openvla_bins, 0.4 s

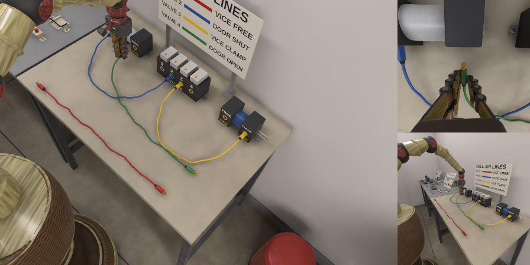R -318 -329 1396, -11 52 85, 79 57 -25, 15. Base. Camera 1115, 10 -51 -85

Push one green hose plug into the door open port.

137 120 138 126 132 136 0 128 128 128
